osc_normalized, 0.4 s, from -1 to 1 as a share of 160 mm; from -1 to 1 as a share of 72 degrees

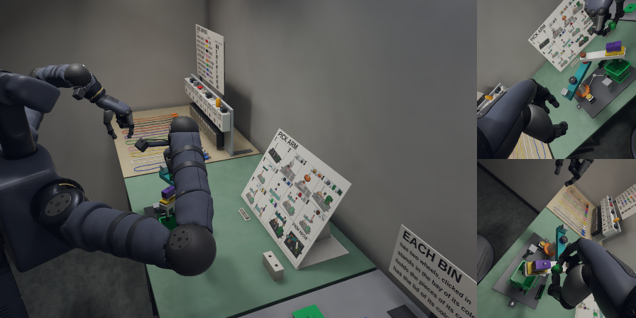R 366 -201 246, 1 -1 -100, 37 93 -1, 4, tips 17 34 105, 18 61 107, 7 45 63, -10 43 56, -22 42 51. L 360 78 300, 0 0 -100, -83 56 0, 17, tips 16 -24 124, 15 -70 126, 6 -43 74, -10 -40 66, -22 -39 59. Base. Camera -131 -962 788, 62 63 -47, 71 -70 1

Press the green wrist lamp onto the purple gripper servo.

[-0.028, 0.085, -0.165, 0.006, -0.002, 0.056, 1.00, 0.000, 0.000, 0.000, 0.000, 0.000, 0.000, 0.000, 0.000, 0.000, 0.000, 0.000, 0.000, 0.000, 0.000, 0.000, 0.000, 0.000, 0.000, 0.000, 0.000, 0.000, 0.64, 0.000, 0.000, 0.000, 0.000, 0.000, 0.000, 0.000, 0.000, 0.000, 0.000, 0.000, 0.000, 0.000, 0.000, 0.000, 0.000, 0.000, 0.000]
